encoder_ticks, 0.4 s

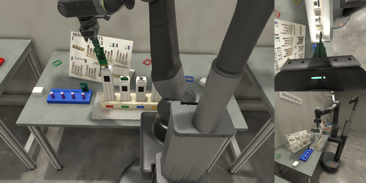R joints -61 24 82 -5 83 -28, 343 335 407, 0 -18 -98, -100 0 0, 1. Torso joints 499. Base. Camera -431 152 926, 70 0 -72, 2 -100 2
1357,2327,2980,1993,2989,1728,1,499,0,0,2048

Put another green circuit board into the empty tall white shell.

1360,2319,3004,1988,2979,1727,0,499,0,0,2048
